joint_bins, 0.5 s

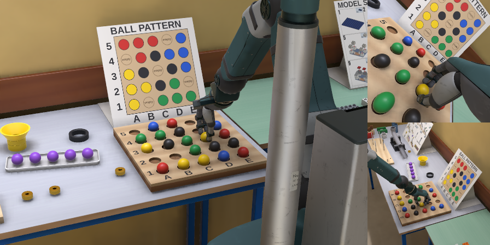R joints 8 26 114 2 0, 614 -64 807, 2 -1 -100, 99 -14 2, 28, tips 16 26 125, 24 67 126, 6 69 125. Torso joints 485. Base. Camera -686 645 1570, 80 -40 -44, -44 -90 1

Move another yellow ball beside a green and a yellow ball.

128 130 128 126 128 24 128 133 127 127 124 127 128 126 127 128 128 128 128
